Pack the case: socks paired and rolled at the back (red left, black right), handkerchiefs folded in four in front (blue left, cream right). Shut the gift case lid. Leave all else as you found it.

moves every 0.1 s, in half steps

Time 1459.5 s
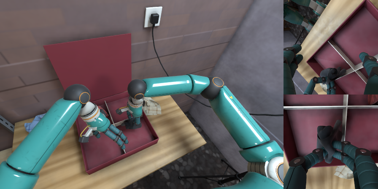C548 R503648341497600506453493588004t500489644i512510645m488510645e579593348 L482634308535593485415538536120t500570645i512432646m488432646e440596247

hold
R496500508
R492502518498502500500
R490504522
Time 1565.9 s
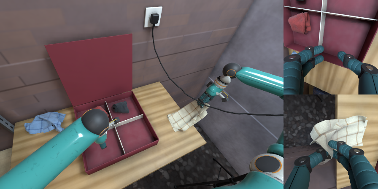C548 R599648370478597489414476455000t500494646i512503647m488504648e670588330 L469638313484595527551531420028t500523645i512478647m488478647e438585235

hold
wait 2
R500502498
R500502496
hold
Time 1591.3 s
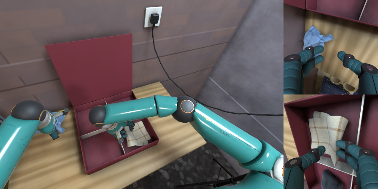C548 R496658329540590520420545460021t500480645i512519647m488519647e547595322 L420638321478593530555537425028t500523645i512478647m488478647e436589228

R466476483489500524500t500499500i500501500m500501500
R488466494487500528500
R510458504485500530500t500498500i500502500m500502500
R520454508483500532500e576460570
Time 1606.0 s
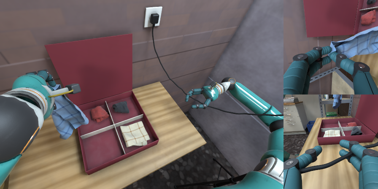C548 R576634362412526460459500591036t500473646i512526647m488526647e674629328 L446569314466556576523583449000t500506643i512494645m488494645e439575211

R506498504
R502500502500500500500
hold
hold
hold
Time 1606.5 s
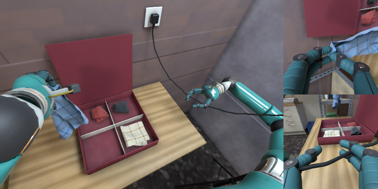C548 R577634363412526460459500591036t500473646i512526647m488526647e675628328 L446569314466556576523583449000t500506643i512494645m488494645e439575211

L528496505500504500500
L554494509502508500500
L564494511502508502500e508484518
L562494511502508502500
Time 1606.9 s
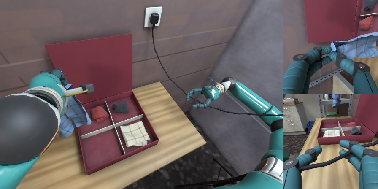C548 R577634363412526460459500591036t500473646i512526647m488526647e675628328 L455568316469555578520584449000t500506643i512494645m488494645e440573214

L562494511502510500500
L562498511502510500500
L564496511502510500500
L564494511502510500500
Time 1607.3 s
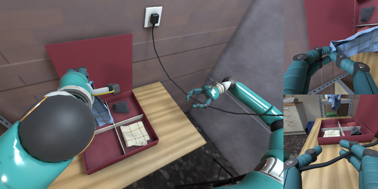C548 R577634363412526460459500591036t500473646i512526647m488526647e675628328 L469567318475554581516584449000t500506643i512494645m488494645e442570220

L566494511500510500500
L566496511500510500500
L566500515502510500500e515480532
L564504521502510500500e515480534
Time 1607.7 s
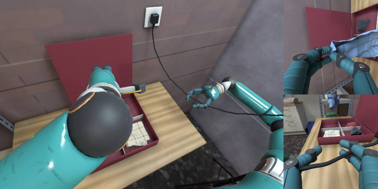C548 R577634363412526460459500591036t500473646i512526647m488525647e675628328 L484566321480553583512585449000t500506643i512494645m488494645e444566227

L563504523500512500500
L563504523500512500500
L565502523500512500500
L565498523500512500500
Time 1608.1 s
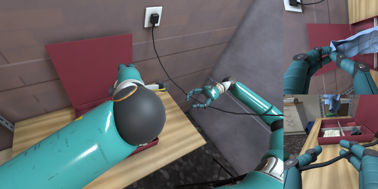C548 R577634363412526460459500591036t500473646i512526647m488526647e675628328 L498567326487553584508585448000t500506643i512494645m488494645e448563236

L561500525500510500500
L561502525500510500500e527486537
L561504525500512498500e527486535
L561502523500512500500
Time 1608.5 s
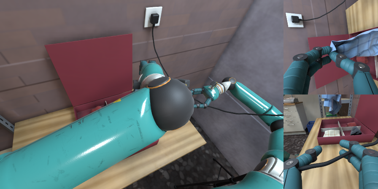C548 R577634363412526460459500591036t500473646i512526647m488526647e675628328 L512567331494553584504585447000t500506643i512494645m488494645e454560245

L559506525500512500500
R500502500 L555512527498510500500
L553514527498510500500
L555514525498512500500
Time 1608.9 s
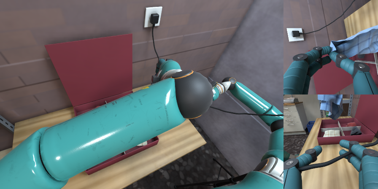C548 R577634363412526460459500591036t500473646i512526647m488526647e675628328 L523569337500554584500584446000t500506643i512494645m488494645e461559254

L555514523498512500500
L554516521498512500500e531496531
L552520521496512500500
L548520521496512500500
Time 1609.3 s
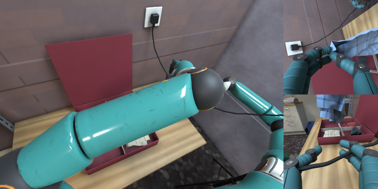C548 R577634363412526460459500591036t500473646i512526647m488526647e675628328 L537573342508556582494583444000t500506643i512494645m488494645e467559262

L528516515498508500500
hold
hold
hold
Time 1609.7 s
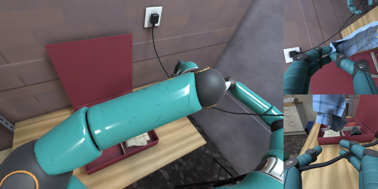C548 R577634363412526460459500591036t500473646i512526647m488526647e675628328 L540575344511557581492582444000t500506643i512494645m488494645e469560264

hold
L500500500
hold
hold
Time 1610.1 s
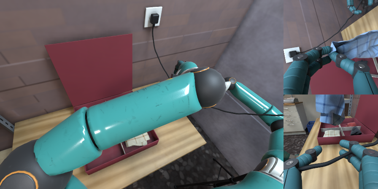C548 R577634363412526460459500591036t500473646i512526647m488525647e675628328 L540575344511557581492582444000t500506643i512494645m488494645e469560264

hold
hold
hold
hold
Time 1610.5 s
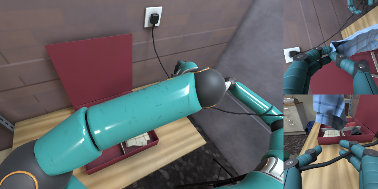C548 R577634363412526460459500591036t500473646i512526647m488526647e675628328 L540575344511557581492582444000t500506643i512494645m488494645e469560264

hold
hold
hold
hold
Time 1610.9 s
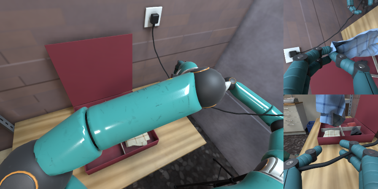C548 R577634363412526460459500591036t500473646i512526647m488526647e675628328 L540575344511557581492582444000t500506643i512494645m488494645e469560264

hold
hold
hold
hold
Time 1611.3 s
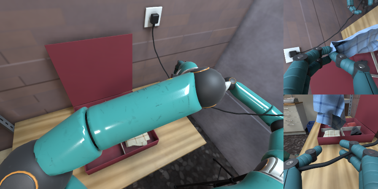C548 R577634363412526460459500591036t500473646i512526647m488526647e675628328 L540575344511557581492582444000t500506643i512494645m488494645e469560264

hold
hold
hold
hold
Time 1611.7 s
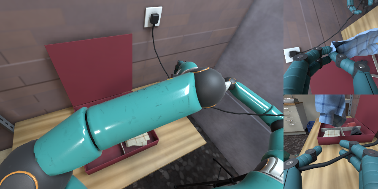C548 R577634363412526460459500591036t500473646i512526647m488526647e675628328 L540575344511557581492582444000t500506643i512494645m488494645e469560264

hold
hold
hold
hold
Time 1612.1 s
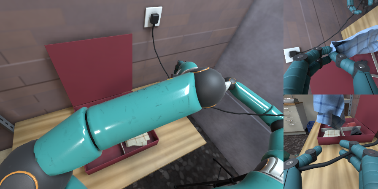C548 R577634363412526460459500591036t500473646i512526647m488526647e675628328 L540575344511557581492582444000t500506643i512494645m488494645e469560264

hold
hold
hold
hold
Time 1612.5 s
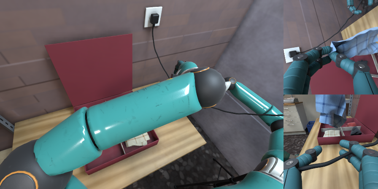C548 R577634363412526460459500591036t500473646i512526647m488526647e675628328 L540575344511557581492582444000t500506643i512494645m488494645e469560264

hold
hold
hold
hold
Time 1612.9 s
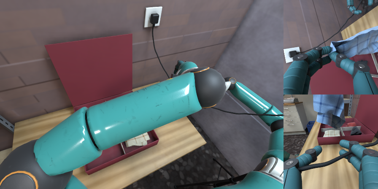C548 R577634363412526460459500591036t500473646i512526647m488526647e675628328 L540575344511557581492582444000t500506643i512494645m488494645e469560264

hold
hold
hold
hold
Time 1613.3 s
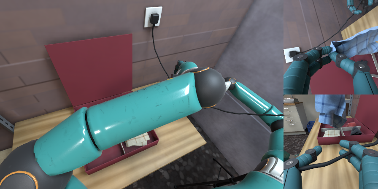C548 R577634363412526460459500591036t500473646i512526647m488526647e675628328 L540575344511557581492582444000t500506643i512494645m488494645e469560264

hold
hold
hold
hold
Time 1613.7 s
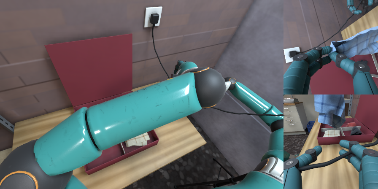C548 R577634363412526460459500591036t500473646i512526647m488526647e675628328 L540575344511557581492582444000t500506643i512494645m488494645e469560264

hold
hold
L500522500496500500500
L502542500494500500500
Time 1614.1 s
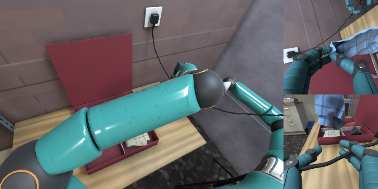C548 R577634362412526460459500591036t500473646i512526647m488526647e675628328 L540577344511558581492582443000t500506643i512494645m488494645e468561265

L502552502494500502500
L502550502496500502500
L502550502494500500500e498512508
L504550500494500500500
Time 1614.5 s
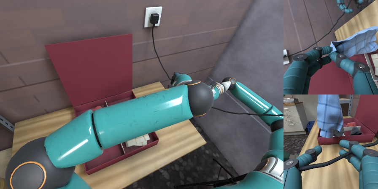C548 R577634363412526460459500591036t500473646i512526647m488526647e675628328 L541589344511562578492579439000t500506643i512494645m488494645e468564267

L504550500494500500500
L502548500494500500500
L500530500
hold
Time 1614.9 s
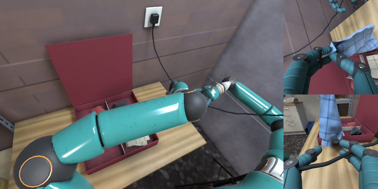C548 R577634363412526460459500591036t500473646i512526647m488526647e675628328 L541597344511564576492577436000t500506643i512494645m488494645e467568269

hold
hold
hold
hold
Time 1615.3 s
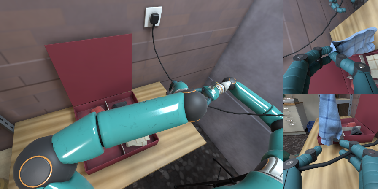C548 R577634363412526460459500591036t500473646i512526647m488526647e675628328 L541597344511564576492577436000t500506643i512494645m488494645e467568269

hold
hold
hold
hold
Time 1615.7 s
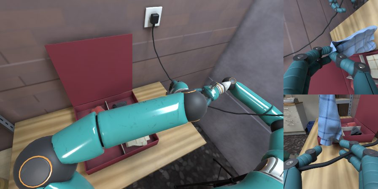C548 R577634363412526460459500591036t500473646i512526647m488526647e675628328 L541597344511564576492577436000t500506643i512494645m488494645e467568269

hold
hold
hold
hold
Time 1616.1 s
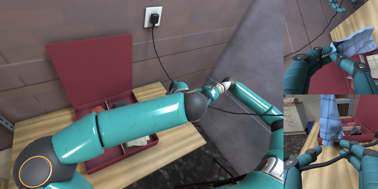C548 R577634363412526460459500591036t500473646i512526647m488526647e675628328 L541597344511564576492577436000t500506643i512494645m488494645e467568269

hold
hold
hold
hold
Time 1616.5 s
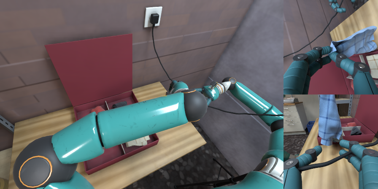C548 R577634363412526460459500591036t500473646i512526647m488526647e675628328 L541597344511564576492577436000t500506643i512494645m488494645e467568269

hold
hold
hold
hold
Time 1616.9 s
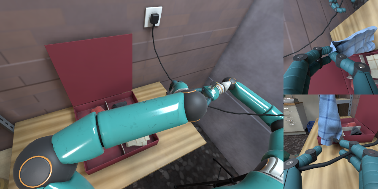C548 R577634363412526460459500591036t500473646i512526647m488526647e675628328 L541597344511564576492577436000t500506643i512494645m488494645e467568269

hold
hold
R494496500496498508500e490530502 L500474502502508500500
R490494498492496518500e478560502 L498448502506516500500
R488490498490496522500e472570499 L496436502508518498500
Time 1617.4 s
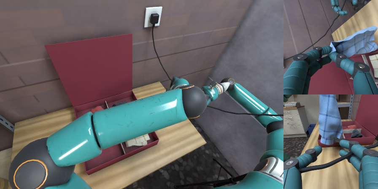C548 R576633362411519458457500590036t500473646i512526647m488526647e672634328 L541592344515563576488578439000t500506643i512494645m488495645e466567267

R488488498490496522500e468568499 L498434502508518498500
R488490498490496520500e464566499 L498438502506518498500
R490492498490496520500e462562497 L496436502506518498500
R490492498490496520500e458560497 L496436502508518498500
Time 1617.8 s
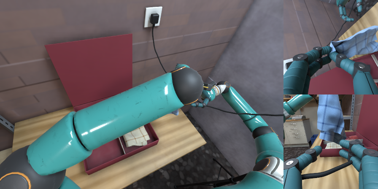C548 R574631362411504455455500589036t500473646i512526647m488526647e665649328 L541579345525559577482581444000t500506643i512494645m488495645e464566264

R488490498490496522500e454558495 L496438502508518498500
R486490498490496520500e450554495 L494442504506518496500
R484490498490496520500e450550495 L494442504508518494500
R482492496490496520500e458542495 L494444504508518494500
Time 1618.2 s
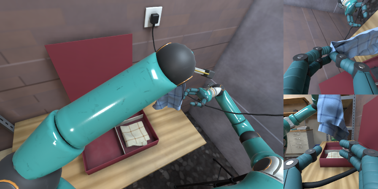C548 R571628361413487453452500588036t500473646i512526647m488526647e655661326 L540566345537554575476584451000t500506643i512494645m488495645e462566263

R482492496490496520500e464534493 L496442502508518494500
R482490496490496518500e458534491 L496442502508518496500
R482490494488496518500e450540487 L494442504508520496500
R482492494488496520500e452536487 L496442504508520494500
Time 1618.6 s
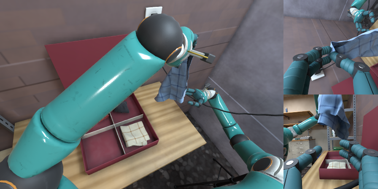C548 R567625360418469452449500586036t500473646i512526647m488526647e645669325 L539551346551548572473588461000t500506643i512494645m488495645e463566264

R482492496490498518500 L498446504508516494500
R490494498494498512500 L500466502506510496500
hold
R498500500500500500500 L500500500500500500500
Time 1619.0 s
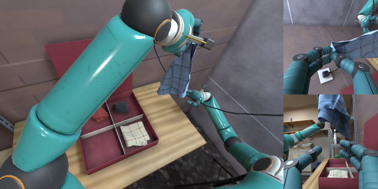C548 R565624359422459452448500585036t500473646i512526647m488526647e640672323 L539544346558543569472590467000t500506643i512494645m488495645e464566265

L500500500
hold
hold
hold
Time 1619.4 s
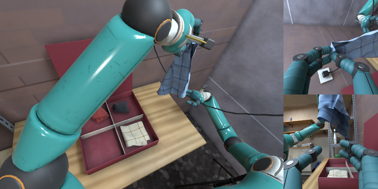C548 R564624359422459453448500585036t500473646i512526647m488526647e640672323 L539544346558543569472590467000t500506643i512494645m488495645e464566265

hold
hold
hold
hold
hold
